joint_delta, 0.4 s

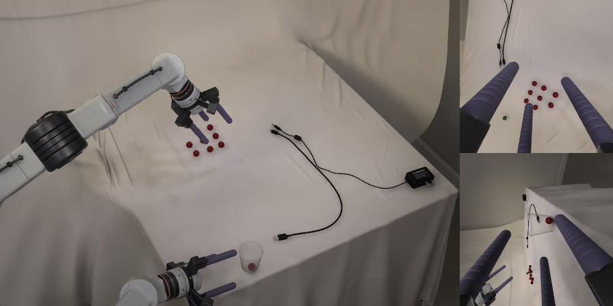R joints 81 -4 97 73 16 36 85, 716 367 66, 62 75 -24, 51 -62 -60, 87. L joints 136 8 -72 81 87 -71 100, 560 755 152, 47 23 -85, -16 -93 -34, 84. Torso joints 439. Camera 939 -553 1390, -17 69 -70, 96 28 4

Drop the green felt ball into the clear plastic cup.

R498500500500498499501500 L477574461474528569526500 T501
